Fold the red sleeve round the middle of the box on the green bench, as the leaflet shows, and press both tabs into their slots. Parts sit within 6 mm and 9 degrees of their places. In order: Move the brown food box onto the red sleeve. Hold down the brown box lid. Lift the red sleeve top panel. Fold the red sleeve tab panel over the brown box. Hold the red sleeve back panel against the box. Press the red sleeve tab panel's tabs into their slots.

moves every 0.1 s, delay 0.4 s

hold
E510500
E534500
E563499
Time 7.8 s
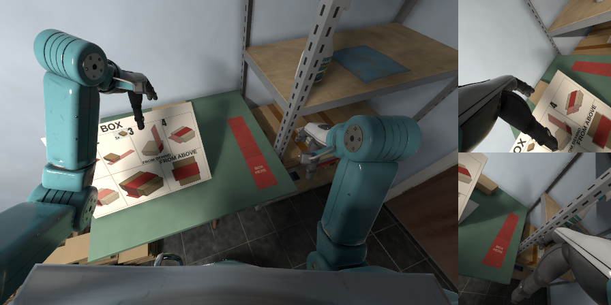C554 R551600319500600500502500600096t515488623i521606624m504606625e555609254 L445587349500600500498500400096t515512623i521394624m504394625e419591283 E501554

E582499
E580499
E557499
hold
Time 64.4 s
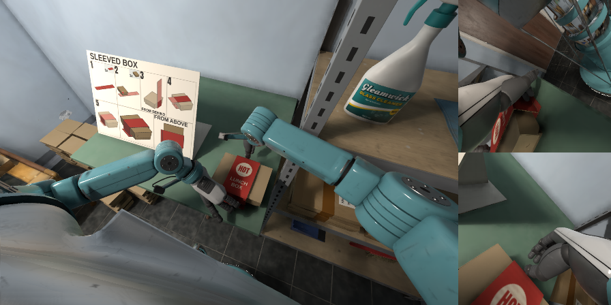C554 R518629344494599486522515596014t515532624i521561625m504562625e566570274 L494639308521595524419503559000t565405580i523420605m505416611e402593284 E525554

R502499503 L498500496
R502496504 L498498494
R502492504e502490504 L497493492
R501484504e504484507 L493483491
R500477501501500500500e507484506 L488472491
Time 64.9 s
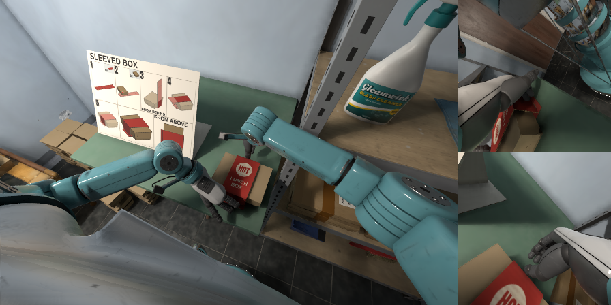C554 R518629344494599486522515596014t515532624i521561625m504562625e566570274 L494639308521595524419503559000t565405580i523420605m505416611e402593284 E525554

R498474490505499502500 L480463498
R497475478510499503500 L474459506
R498480469514499505500e536512484 L476462508
R498485465516498506500e535517480 L481469507e481469504
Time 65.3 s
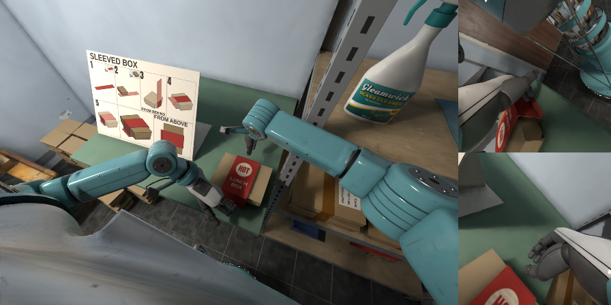C554 R519624346494599486522515596014t515532624i521561625m504562625e567566275 L491634304521595525419502559000t565405580i523420605m505416611e399591283 E525554

R500489465516498506500 L489482504
R502491467516498506500
R504493470517498506500
R505494473517498506500
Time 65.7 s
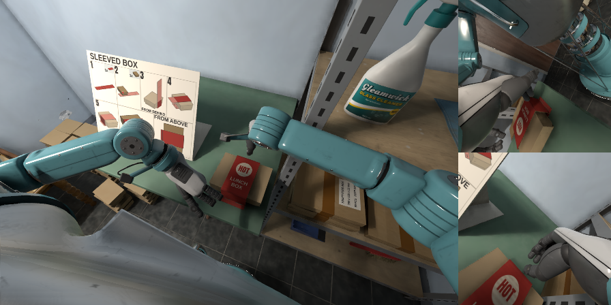C554 R518614336489599502520500598014t515532624i521561625m504562625e578566272 L482618306521595525419502559000t565405580i523420605m505416611e389577286 E525554

R506495473516498506500
R508495474516498505500e522514472
R508495474517498505500e521513471
R508495475516498506500
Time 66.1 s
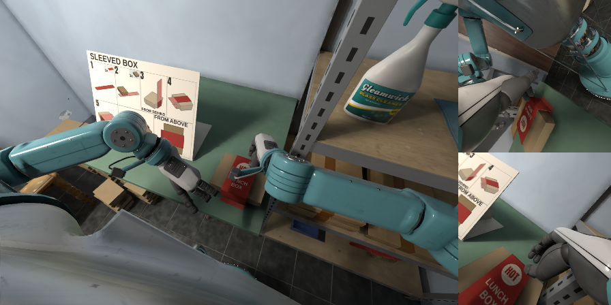C554 R518610324480594526518477596014t515532624i521561625m504562625e591573262 L480615307521595524419503559000t565405580i523420605m505416611e386573287 E525554

R507495478514498505500
R505497483511498504500
R503499491506499502500
R501500497
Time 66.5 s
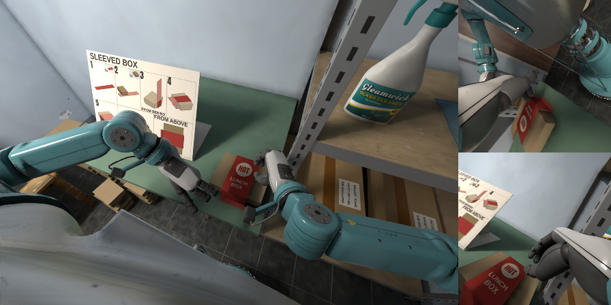C554 R521607314471583547518456588014t515532624i521561625m504562625e600579250 L480615307521595524419503559000t565405580i523420605m505416611e386573287 E525554

hold
R500500500500500500500
Rt500497500i500503500m500503500
R499496499t500491500i500509500m500509500
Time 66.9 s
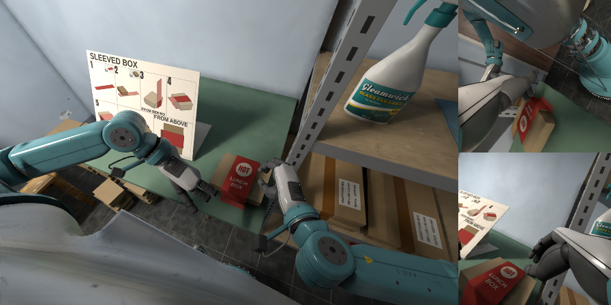C554 R523605308467575557519446582014t515532624i521561625m504562625e605583241 L480615307521595524419503559000t565405580i523420605m505416611e386573287 E525554

R498493498t500486500i500514500m500514500
Rt500483500i500517500m500515500
Rt500482500i500518500m500516500
Rt500482500i500518500m500518500
Rt500482500i500517500m500519500
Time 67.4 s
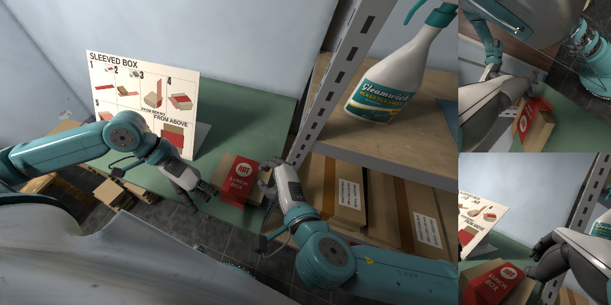C554 R523604308467575557519446582025t515527624i521567625m504567625e605583240 L480615307521595524419502559000t565405580i523420605m505416611e386573287 E525554

Rt500483499i500517499m500519500
Rt500486499i500513499m500515500
Rt500491499
hold
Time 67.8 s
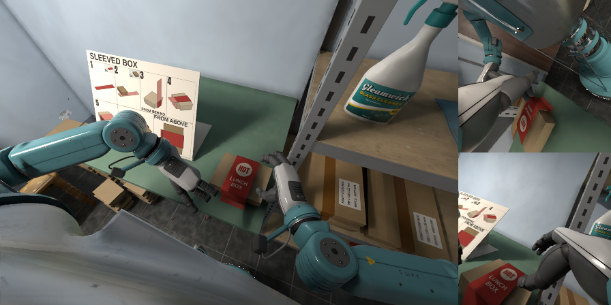C554 R522603307467575557519446582069t515505625i521590626m504589625e605583241 L480615307521595524419502559000t565405580i523420605m505416611e386573287 E525554

hold
hold
Ri500502499
hold
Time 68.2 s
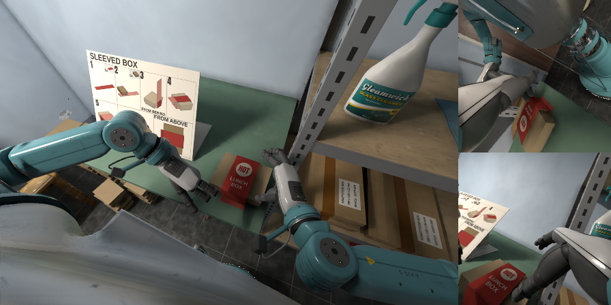C554 R522603307467575557519446582096t515488623i521604625m504606626e605583241 L480615307521595524419503559000t565405580i523420605m505416611e386573287 E525554

hold
hold
hold
hold
hold
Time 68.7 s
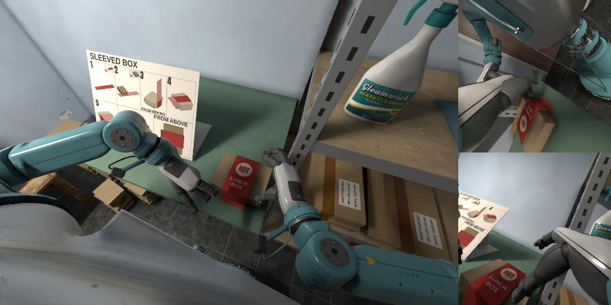C554 R522603307467575557519446582096t515488623i521602625m504607626e605583241 L480615307521595524419503559000t565405580i523420605m505416611e386573287 E525554

hold
hold
hold
hold
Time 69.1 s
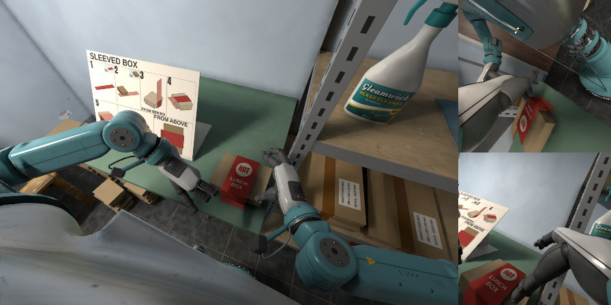C554 R522603307467575557519446582096t515488623i521602626m504607626e605583241 L480615307521595524419502559000t565405580i523420605m505416611e386573287 E525554

hold
hold
hold
hold
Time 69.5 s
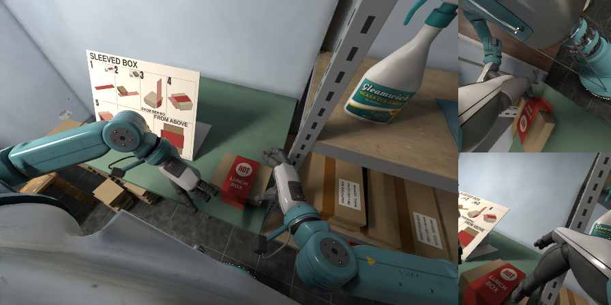C554 R522603307467575557519446582096t515488623i521602626m504607626e605583241 L480615307521595524419502559000t565405580i523420605m505416611e386573287 E525554

done
